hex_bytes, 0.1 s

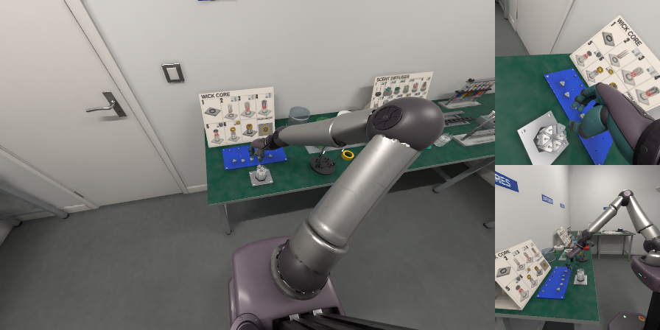R 46 623 537, -1 100 0, -66 0 75, 25, tips 14 26 125, 24 67 125, 6 67 126, -10 40 66, -22 40 59. Base. Head -9 52. Camera 1517, 0 78 62, 100 0 0

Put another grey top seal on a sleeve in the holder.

7CB84A8037F97EC706BC2800800800800800800800800800800800800800800800800800800800800
